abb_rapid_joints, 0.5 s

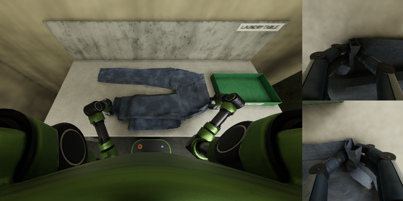R joints 44 2 108 28 -81 137, 433 -486 20, 0 0 -100, -100 -3 -1, 10, tips 0 -14 146, 12 14 148, -12 14 148. L joints 25 -18 128 25 -77 143, 383 310 18, 1 0 -100, 97 -24 1, 6, tips 0 11 145, 12 -12 147, -12 -12 147. Torso joints 609. Base. Head 0 63. Camera 94 0 775, 45 0 -89, 0 -100 0
T_ROB_R: MoveAbsJ [43.7,2.4,108.1,28.0,-81.1,137.4], vmax, fine, tool0;
T_ROB_R: g_MoveTo 10.4;
T_ROB_R: Set_thumb [0.0,-13.9,146.1];
T_ROB_R: Set_index [11.5,13.6,147.7];
T_ROB_R: Set_middle [-11.5,13.6,147.8];
T_ROB_L: MoveAbsJ [24.6,-18.2,127.5,24.6,-76.7,142.5], vmax, fine, tool0;
T_ROB_L: g_MoveTo 5.6;
T_ROB_L: Set_thumb [0.0,10.8,145.4];
T_ROB_L: Set_index [11.5,-11.6,146.9];
T_ROB_L: Set_middle [-11.5,-12.2,147.0];
Set_torso [609.4];
Set_base [0.0,0.0,0.0];
Set_head [0.1,63.0];

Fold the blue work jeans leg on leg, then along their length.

T_ROB_R: MoveAbsJ [43.6,2.5,107.7,27.7,-81.0,137.4], vmax, fine, tool0;
T_ROB_R: g_MoveTo 0.0;
T_ROB_R: Set_thumb [0.0,-15.3,146.3];
T_ROB_R: Set_index [11.5,4.7,146.2];
T_ROB_R: Set_middle [-11.5,1.7,146.3];
T_ROB_L: MoveAbsJ [24.6,-18.2,127.1,24.4,-76.8,142.5], vmax, fine, tool0;
T_ROB_L: g_MoveTo 0.0;
T_ROB_L: Set_thumb [0.0,8.8,145.5];
T_ROB_L: Set_index [11.5,-2.7,146.3];
T_ROB_L: Set_middle [-11.5,-1.4,146.8];
Set_base [-0.1,-0.1,0.0];
